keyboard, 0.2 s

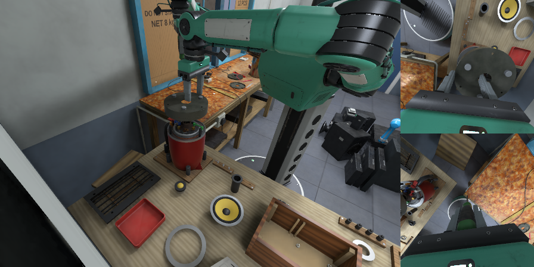R -78 201 877, 0 100 0, -22 0 97, 29. L -12 279 590, 0 100 0, -57 0 -82, 59. Base. Camera 602, 2 61 79, 100 -4 0

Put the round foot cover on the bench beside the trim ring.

R> x29 L> d3 r12 s39 q1 x10
